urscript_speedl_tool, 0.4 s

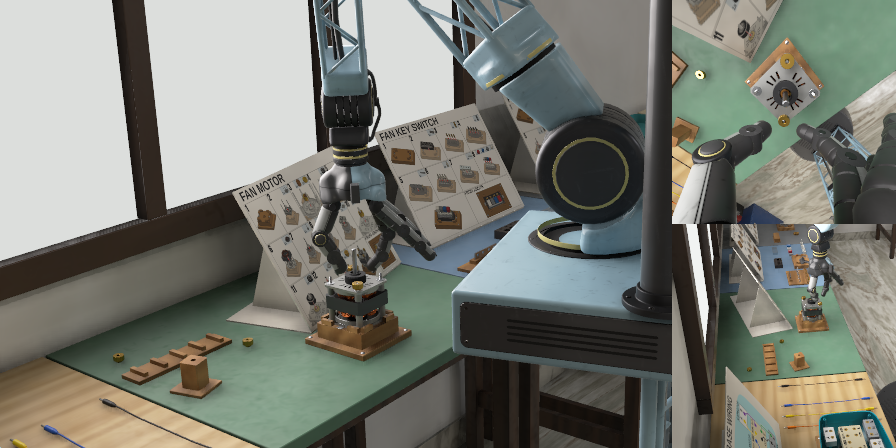R 5 556 1639, 0 100 0, 100 0 7, 33, tips 0 -29 177, 30 124 157, 0 27 179, -30 125 157. Base. Camera 1524, -2 29 96, 100 6 0

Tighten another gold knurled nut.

speedl(in_tool([0.000, 0.000, 0.000, 0.00, 0.00, 0.00]), a=5)
rq_move(0)
set_thumb([0.000, -0.136, -0.007])
set_index([0.000, 0.000, 0.000])
set_middle([0.000, 0.140, -0.006])
set_ring([0.000, 0.000, 0.000])
set_base([0.000, 0.000, 0.000])
